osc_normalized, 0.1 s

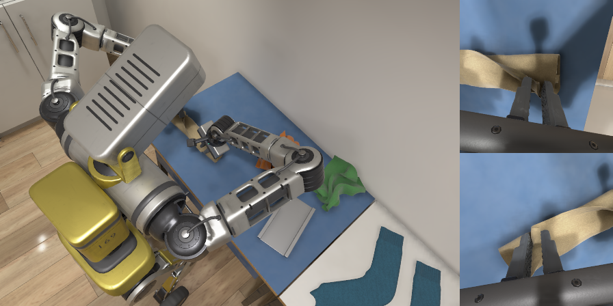R 362 26 849, 3 34 -94, 17 92 34, 14. L 406 199 848, -3 -34 -94, 34 88 -33, 15. Base. Camera -84 -361 1789, 45 28 -85, 67 -73 11

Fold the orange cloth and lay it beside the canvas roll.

[0.000, 0.000, 0.000, 0.000, 0.000, 0.000, 0.56, -0.006, 0.003, 0.013, 0.000, 0.000, 0.000, 0.54, 0.000, 0.000, 0.000]
